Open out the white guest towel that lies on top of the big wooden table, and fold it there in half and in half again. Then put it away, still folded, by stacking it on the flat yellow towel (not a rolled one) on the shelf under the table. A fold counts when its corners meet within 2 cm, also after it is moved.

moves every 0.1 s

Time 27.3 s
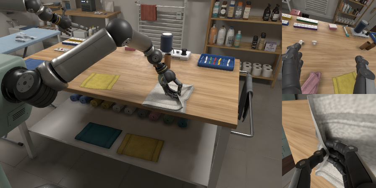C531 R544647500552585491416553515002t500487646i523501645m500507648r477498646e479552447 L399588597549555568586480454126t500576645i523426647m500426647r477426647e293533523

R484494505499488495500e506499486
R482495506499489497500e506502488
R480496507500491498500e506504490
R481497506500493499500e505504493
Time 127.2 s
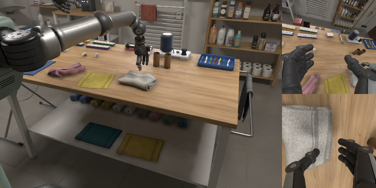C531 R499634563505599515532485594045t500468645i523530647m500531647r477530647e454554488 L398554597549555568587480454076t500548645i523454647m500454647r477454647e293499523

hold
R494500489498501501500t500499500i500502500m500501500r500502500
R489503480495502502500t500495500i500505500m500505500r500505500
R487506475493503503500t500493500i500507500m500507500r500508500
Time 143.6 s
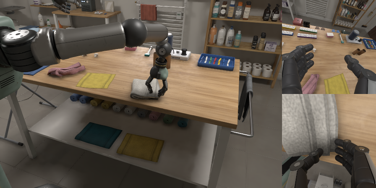C531 R518645502487599501598513488028t500477645i523522647m500522646r477522646e491550440 L398554597549555568587480454076t500548645i523454647m500454647r477454647e293499523

R497507501
R498505500
R498504499
R498504499
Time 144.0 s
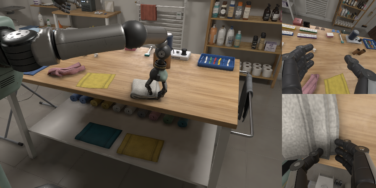C531 R517647502487599501598513488028t500477645i523522647m500522646r477522646e491552440 L398554597549555568587480454076t500548645i523454647m500454647r477454647e293499523

Rt500499499
hold
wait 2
Rt500498500r500501500
R501499499t500502501i500496500m500497500r500497501
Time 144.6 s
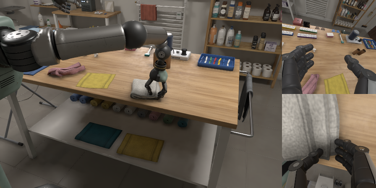C531 R518648502487599501598513489028t500477644i523522647m500522646r477522646e491552440 L398554597549555568587480454076t500548645i523454647m500454647r477454647e293499523

R502500499t500503501i500495500m500495500r500496500
R502500499
Rt500501500i500499500m500501500r500499500
R500500499t500505499i500498500m500499500r500498500
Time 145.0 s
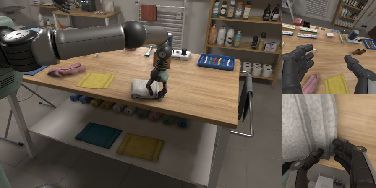C531 R519648502487599501598513488024t500477645i523518646m500519646r477519646e491552441 L398554597549555568587480454076t500548645i523454647m500454647r477454647e293499523

R500500499t500508497i500497499m500497499r500496499
hold
hold
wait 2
Ri500499500
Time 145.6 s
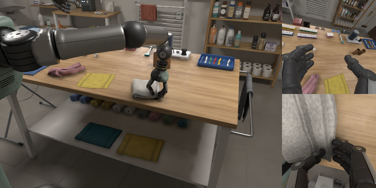C531 R519648502487599501598513488017t500482643i523515646m500517646r477515646e491552441 L398554597549555568587480454076t500548645i523454647m500454647r477454647e293499523

R499497499t500503500
R499494499
R499489500i500499500m500498500
R498485500t500503499i500498500m500498500r500498500
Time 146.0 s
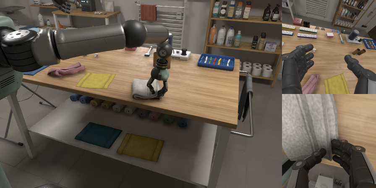C531 R519645502487599501598513489013t500485643i523514646m500516646r477515646e491551441 L398554597549555568587480454076t500548645i523454647m500454647r477454647e293499523

R498483499t500502500
R498483499t500497502i500503501m500502501r500502501
R498486499t500496502
hold
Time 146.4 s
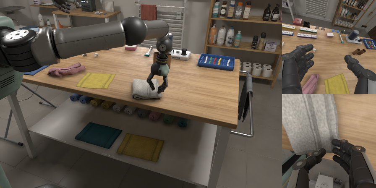C531 R519639502487599501598513489016t500483645i523516646m500516646r477516646e491549440 L398554597549555568587480454076t500548645i523454647m500454647r477454647e293499523

hold
hold
R497498501501489499500t500497500i500502500m500502500r500503500
R494497503501477497500t500494500i500506500m500506500r500506500 L498499499
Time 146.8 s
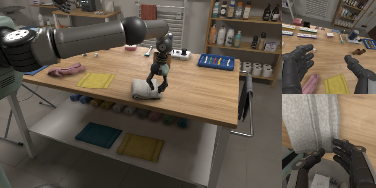C531 R518639503488599501599512500019t500481645i523518647m500518647r477518646e491548440 L398554597549555568587480454076t500548645i523454647m500454647r477454647e293499523

R492497505502467496500t500491500i500509500m500509500r500509500
R491497506502461496500t500489500i500511500m500511500r500511500
R491497507502458495500t500488500i500512500m500511500r500512500e496491509
R491497507502457495500t500487500i500512500m500512500r500512500e497491505
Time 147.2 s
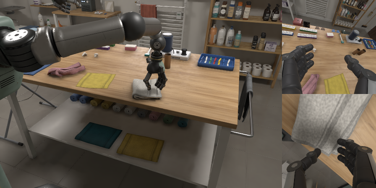C531 R515638506496600498582505557043t500469645i523530647m500530647r477530646e490545442 L398554597549555568587480454076t500548645i523454647m500454647r477454647e293499523

R491498506502458496500t500487500i500512500m500512500r500512500e497491505
R491498506502458497500
R491497507501458499500
R491498507500457500500
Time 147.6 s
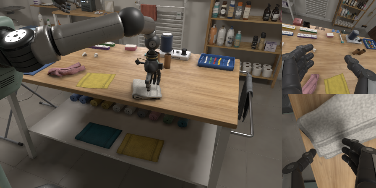C531 R512638509500600499532501595063t500459645i523540647m500540647r477540646e489542442 L398554597549555568587480454076t500548645i523454647m500454647r477454647e293499523

R492499507500457500500
R492499507500458500500
R492499507500458500500
R492498507500457500500e497503509
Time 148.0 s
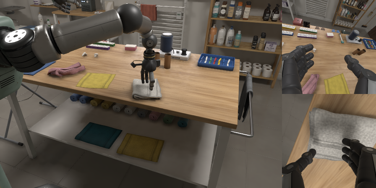C531 R509638513500600499467501595064t500459645i523540647m500540647r477540646e488539446 L398554597549555568587480454076t500548645i523454647m500454647r477454647e293499523

R492499507499457499500e496503511
R493500507498458497500
R493499509498457496500e494499513
R493498508497458496500e494500513
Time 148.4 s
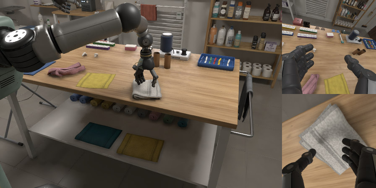C531 R506638516505600498417505555064t500458645i523540647m500540647r477540646e486539449 L398554597549555568587480454076t500548645i523454647m500454647r477454647e293499523

R493499508497458496500e495500510
R493500508498459496500e497501507
R495501506498467496500e497501506
R496501504498476497500
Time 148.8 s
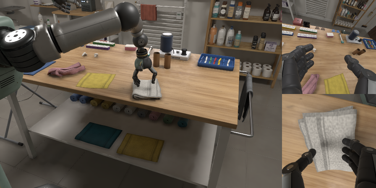C531 R505639520512599499401512503064t500458645i523540647m500540647r477540646e485539452 L398554597549555568587480454076t500548645i523454647m500454647r477454647e293499523

R497500502499488499500
hold
R499499499501500500500
hold
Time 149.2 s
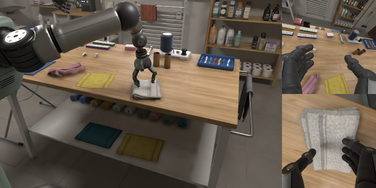C531 R504639520513599500401513497064t500458645i523540647m500540647r477540646e485539452 L398554597549555568587480454076t500548645i523454647m500454647r477454647e293499523

hold
R498504499
R498509499
R497510499e500512506
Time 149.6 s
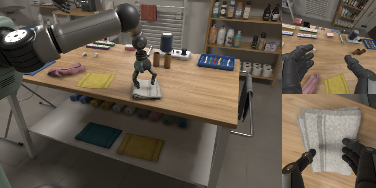C531 R504642520513599500401513497064t500458645i523540647m500540647r477540646e485540452 L398554597549555568587480454076t500548645i523454647m500454647r477454647e293500523

R496508500e501512503
R494505499e500508503
R492500499
R490499499
